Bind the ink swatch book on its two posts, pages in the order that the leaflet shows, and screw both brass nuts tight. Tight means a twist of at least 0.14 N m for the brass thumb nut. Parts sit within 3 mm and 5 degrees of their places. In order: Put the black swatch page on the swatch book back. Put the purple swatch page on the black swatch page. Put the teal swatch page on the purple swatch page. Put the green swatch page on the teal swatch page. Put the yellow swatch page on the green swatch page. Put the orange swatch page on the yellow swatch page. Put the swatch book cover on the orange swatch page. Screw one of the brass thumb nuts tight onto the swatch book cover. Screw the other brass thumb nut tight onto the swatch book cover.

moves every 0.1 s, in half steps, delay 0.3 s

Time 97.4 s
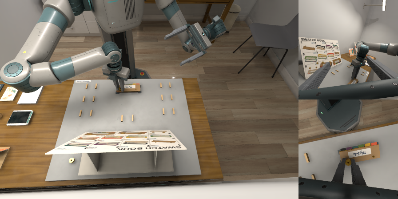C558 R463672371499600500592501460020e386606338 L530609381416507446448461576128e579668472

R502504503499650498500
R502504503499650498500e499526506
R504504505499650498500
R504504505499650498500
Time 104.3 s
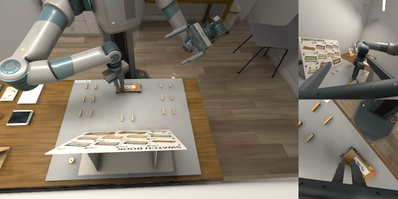C558 R463672370500600500585500552020e386603337 L530609381416507446448461576128e579668472

R502504503499650498500
R502504503499650498500e499524506
R502502503499650498500
R502502503499650498500
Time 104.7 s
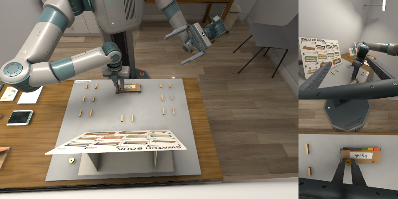C558 R463672371499600500598501481020e386606338 L530609381416507446448461576128e579668472

R502504503499650498500
R502504503499650498500e499524506
R502504503499650498500
R502504503499650498500
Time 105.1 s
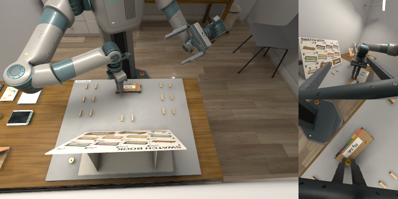C558 R463672371499600500551500414020e386609339 L530609381416507446448461576128e579668472

R504504502499650498500
R504504502499650498500e502524506
R504504502499650498500
R504504502499650498500
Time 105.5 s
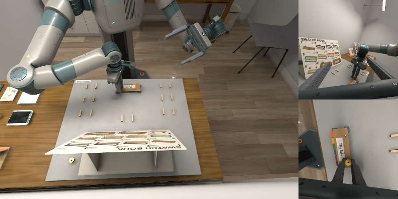C558 R463672371499600500469500405020e385613339 L530609381416507446448461576128e579668472

R504504502499650498500
R504504502499650498500
R502504503498650501500e503530508
R502504503500650500500
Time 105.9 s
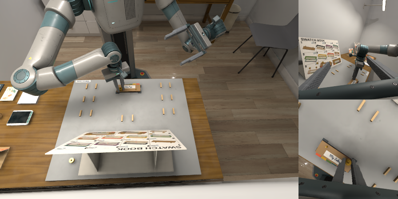C558 R463673371500600500405500470020e385618341 L530609381416507446448461576128e579668472

R501504502500632500500
R501504502500588500500
hold
hold
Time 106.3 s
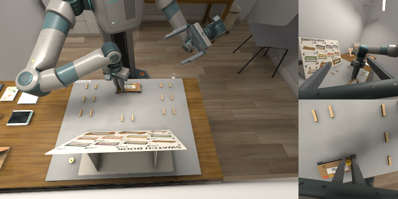C558 R463673371500600500409500543020e386621342 L531609381416507446448461576128e579668472

hold
hold
R501504502500500500515
R501504502500500500513
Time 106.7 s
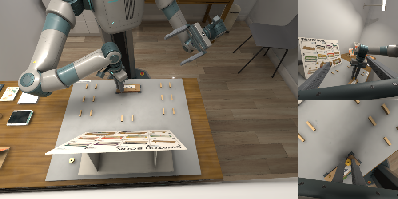C558 R463673371500600500432500573020e386623343 L531609381416507446448461576128e579668472

hold
hold
R500498503497496500500
R500496503500462500500
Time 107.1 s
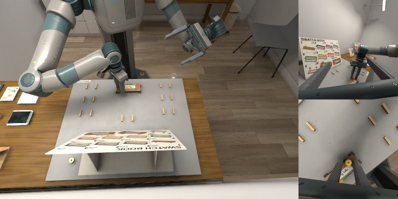C558 R464673371500600501432499574033e386624343 L531609381416507446448461576128e579668472

R498494501500416500500e500478493
R497492500500378500500
R497494500500360500500
R498496501500354500500
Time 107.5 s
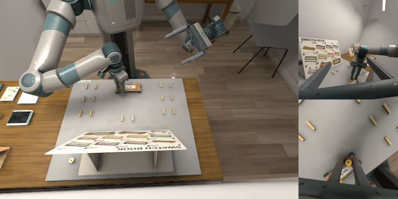C558 R464673371500600500429500570033e386623343 L531609381416507446448461576128e579668472

R498498501500352500500
R500498503502350499500e497472492
R500498503502350499500
R500498500500350500500
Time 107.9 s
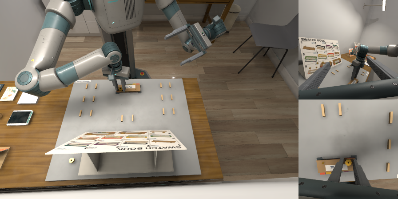C558 R463673371499600500400499506033e386619341 L531609381416507446448461576128e579668472

R500500503500350500500
R498500501500350500500
R500498503502350499500e499478496
R500498503502350499500
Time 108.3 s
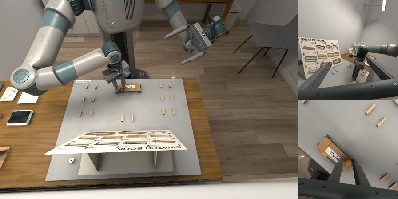C558 R464673371500600500429500429033e386615340 L531609381416507446448461576128e579668472

R498498501500350500500
R498498501500350500500e501474494
R498498501500350500500
R500498503500352500500
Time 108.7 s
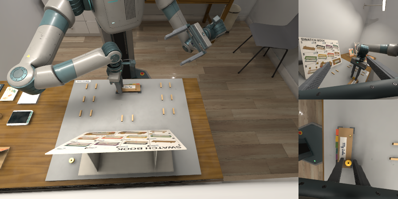C558 R464673371500600500507500400033e385612339 L531609381416507446448461576128e579668472

R500498503501352502500
R500498503500350500500
R498498501501350502500e504476495
R498500501500350500500
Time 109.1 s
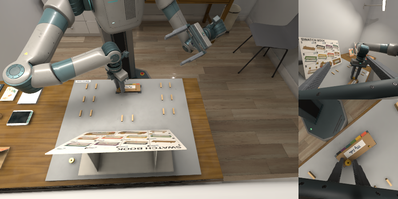C558 R463673371500600500585500447033e386607338 L531609381416507446448461576128e579668472

R500498500500350500500
R498500501500350500500
R500498500500350500500
R498498501500352500500e502474496
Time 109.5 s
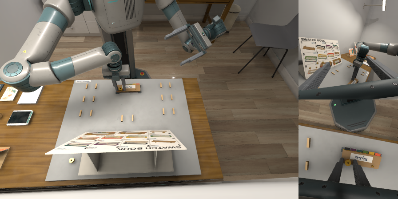C558 R463672371500600500598500518033e386604338 L531609381416507446448461576128e579668472

R498498501500354500500
R498498501500388500500
R500498503500434500500
hold
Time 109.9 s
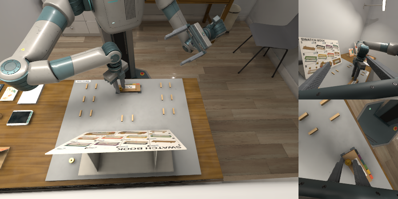C558 R463673371500600500551500586033e386602337 L531609381416507446448461576128e579668472

hold
hold
hold
R500498500500500500481
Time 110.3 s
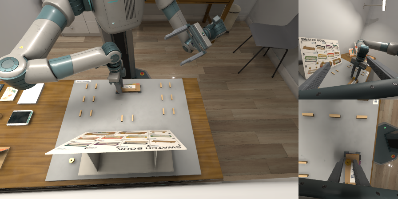C558 R463673371500600500505500600033e386599337 L531609381416507446448461576128e579668472

hold
hold
hold
R498500501500518500500
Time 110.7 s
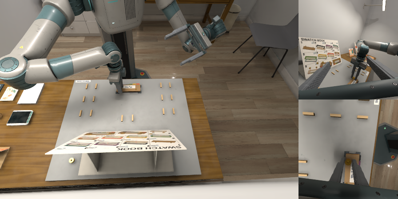C558 R463673370500600500504500600020e386599337 L531609381416507446448461576128e579668472

R498500501500562500500
R498502501500604500490
R500502503500634500500
R500504503500646500500
R501504504500650500500e502522503
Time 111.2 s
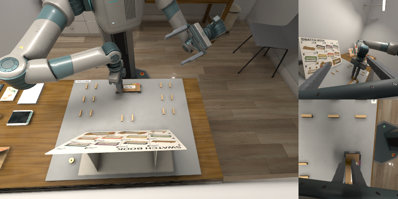C558 R463673370500600500515500599020e386600337 L531609381416507446448461576128e579668472

R501506504500650500500
R501506504500650500500
R501506504500650500500
R501506504500652500500e504524505
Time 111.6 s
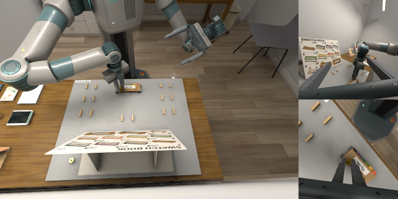C558 R463673370500600500580500560019e386603337 L531609381416507446448461576128e579668472

R501506504500652500500
R504506505500652500500
R502506503500650500500
R502506503499650498500
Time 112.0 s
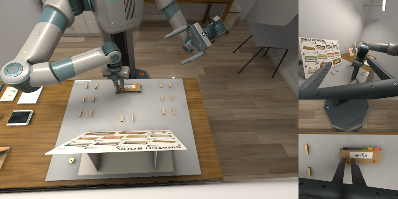C558 R463673370500600500595500469019e385607338 L530609381416507446448461576128e579668472

R502506503499650498500e499524506
R502506503499638498500
R502506503499616498500
R502506503499596498500
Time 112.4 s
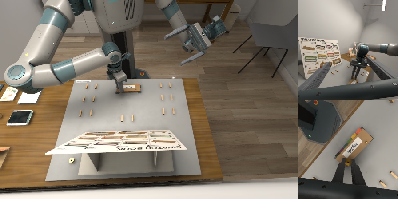C558 R463673371499600500549500413019e386610339 L530609381416507446448461576128e579668472

R504506502499586498500
R504506502499582498500
R504506502499580498500
R504504502500580497500
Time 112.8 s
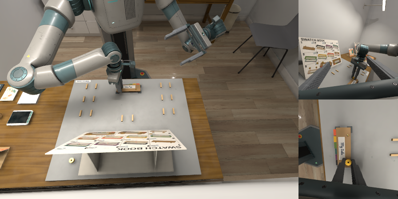C558 R463673371499600500476500403019e386613340 L530609381416507446448461576128e579668472

R504504502500580497500
R504504502500582497500e499514506
R504504502499582498500
R504506502499582498500
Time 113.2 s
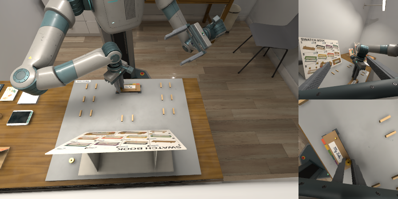C558 R463673371499600500441499419020e386615340 L530609381416507446448461576128e579668472

R501506502500580500500
R502504503502564499500
R502504503502540499500
hold
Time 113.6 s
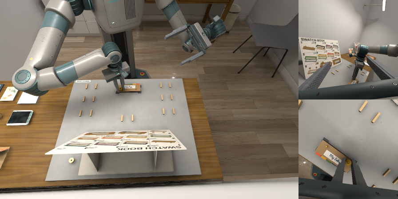C558 R463673370499600500412499453021e386617341 L531609381416507446448461576128e579668472

hold
hold
hold
R501502504499522498500
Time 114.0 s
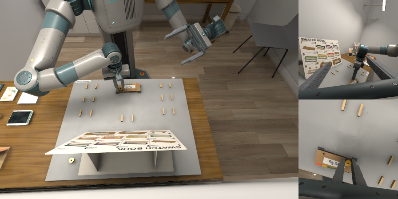C558 R463673370499600500402499479021e386619341 L530609381416507446448461576128e579668472

R502502506499544498500e501504502
R504502505499562498500e502488496
R502502503500568500500e502482493
R502502503500568500500
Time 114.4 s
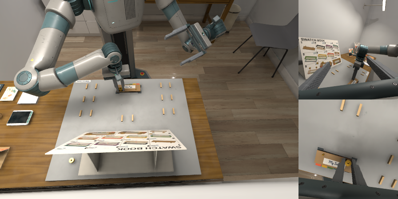C558 R463673370499600500402499482021e386619341 L530609381416507446448461576128e579668472

R502502503500570500500
R502502503500572500500
R502502503500568497500
R502502503500550497500
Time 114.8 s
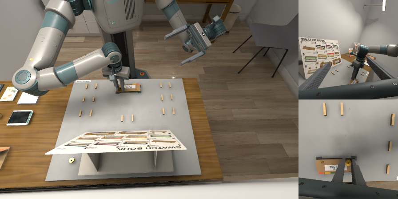C558 R463673370499600500401499517020e386617341 L530609381416507446448461576128e579668472

hold
R501502502500512500500
hold
hold
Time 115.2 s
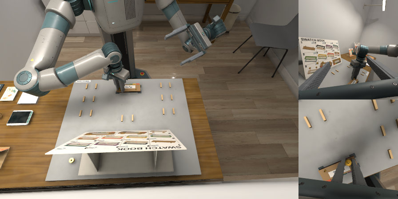C558 R463673371500600500415500553021e385619341 L531609381416507446448461576128e579668472

hold
R501500502500500500519
hold
hold
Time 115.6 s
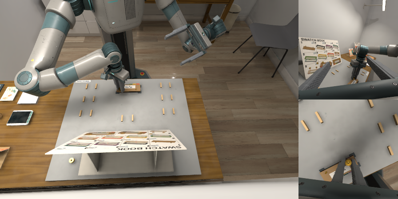C558 R463673371500600500417500555021e386620341 L531609381416507446448461576128e579668472

hold
R496490498500498500500
R488472494499496498500e485476496
R467458479498490497500e454458499
R438454459496482495500e411450511
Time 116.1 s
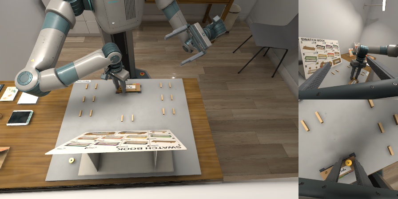C558 R464674371500600500417500555040e386620341 L531609381416507446448461576128e579668472

R412458441494474492500
R397466427491466492500
R390472422491462492500
R390476417490460493500
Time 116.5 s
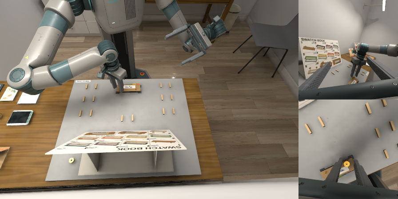C558 R458668366501600499413502550040e374612343 L531609381416507446448461576128e579668472

R393480412488458491500
R398482409486456491500
R403486402486454491500
R407488397483452490500
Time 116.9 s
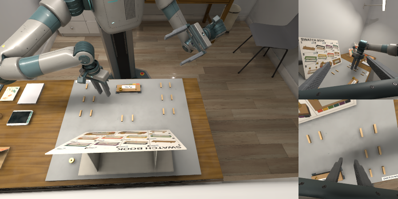C558 R443664355507600496406508533040e354607350 L530609381416507446448461576128e579668472

R414492390481450491500
R419492383478448491500
R430492378477446492500
R437494373475444493500
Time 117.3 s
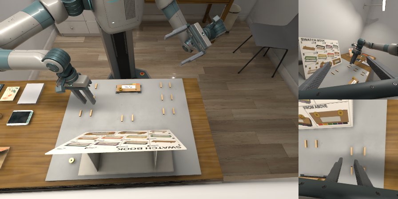C558 R427661339514599491401514508040e334599363 L530609381416507446448461576128e579668472

R449496366471442494500
R461498365468440494500
R478502365466438495500e512506486
R497506364465438496500
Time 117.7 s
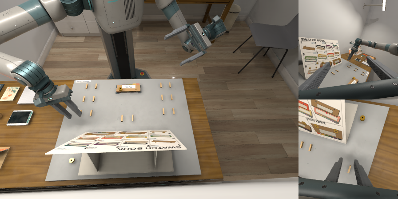C558 R414661319522596486405518476040e326595372 L530609381416507446448461576128e579668472

R518514365463440497500
R537520371462442498500
R546528390467452499500
R545534420476464501500
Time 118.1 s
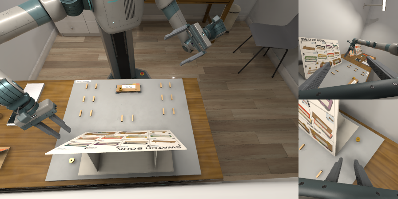C558 R409661297532592479419515443040e327596371 L530609381416507446448461576128e579668472

R535532450483478500500
R522520476
hold
hold
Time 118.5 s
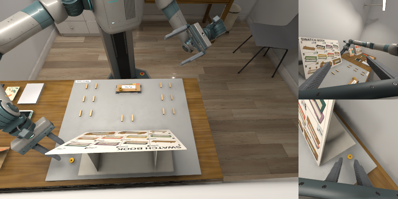C558 R415666278540588473440503420040e335602363 L530609381416507446448461576128e579668472

R504498502
hold
hold
hold
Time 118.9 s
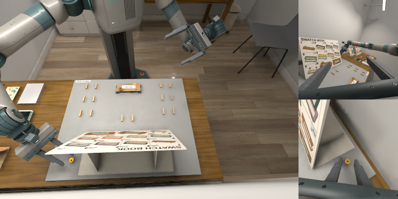C558 R417668274541587472443500418040e338604361 L530609381416507446448461576128e579668472

R504496505
hold
hold
hold
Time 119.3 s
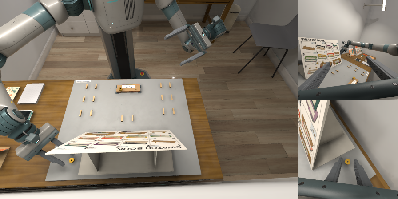C558 R418668274541587472443500418040e338604361 L530609381416507446448461576128e579668472

R506512498
R508528494
R511538495
R509536496
R506524498
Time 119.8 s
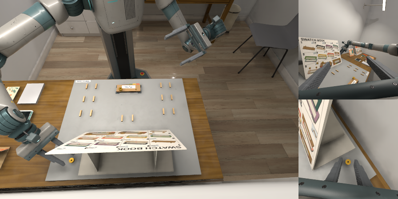C558 R418669274541587472443500418040e339605361 L530609381416507446448461576128e579668472

hold
hold
hold
hold
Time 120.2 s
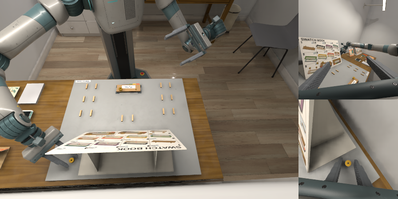C558 R419675273541587472443500418040e340607360 L530609381416507446448461576128e579668472

R501496502500500500475
hold
hold
R501496502500500500492
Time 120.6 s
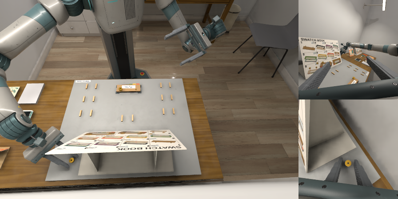C558 R420675273541587472443500418037e340607360 L530609381416507446448461576128e579668472

R500488503
R496474505
R493460508
R493452510
R493458510
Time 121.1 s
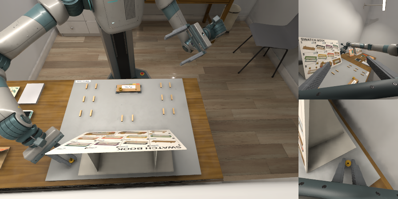C558 R420675273541587472443500418020e340607360 L530609381416507446448461576128e579668472

R496472508
hold
hold
hold
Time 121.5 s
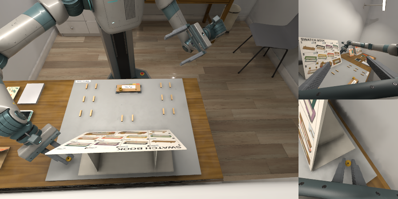C558 R418669274541587472443500418020e338604361 L530609381416507446448461576128e579668472

R493480518500496500500
R486464538500488500500
R479450573500478500500
R479450603500466500500
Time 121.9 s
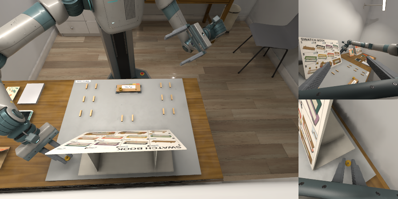C558 R418667275541587472444500417020e338604361 L530609381416507446448461576128e579668472

R492456628500460500500
R507462638500454500500
R527470641502454499500
R541476641503454500500
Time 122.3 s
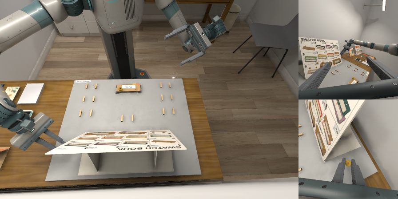C558 R415660288545587478457499410020e329598368 L530609381416507446448461576128e579668472

R556482637503456500500
R568484634503458500500
R576486628502460499500e509498488
R584490624502462499500
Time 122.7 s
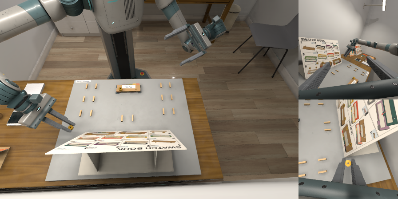C558 R419656308548587488478499403020e324595373 L530609381416507446448461576128e579668472

R589494618502464499500
R596498613502464499500
R601498607502466499500
R605498602500468500500
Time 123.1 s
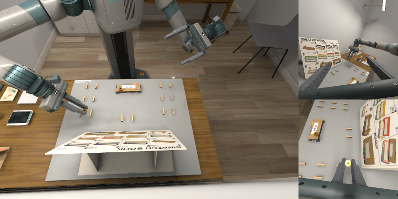C558 R431654328550587499499499400020e324595373 L530609381416507446448461576128e579668472

R609498598500470500500
R614500595500472500500
R617504592500474500500
R619508588500474500500e616540425
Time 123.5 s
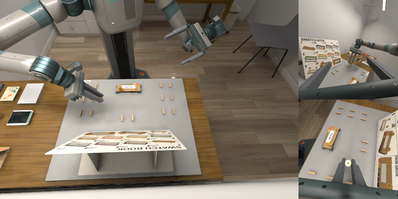C558 R448654345549587509518500402020e332599366 L530609381416507446448461576128e579668472

R616512584500476500500
R610516576500478500500
R592522561502482499500
R569524544500486497500
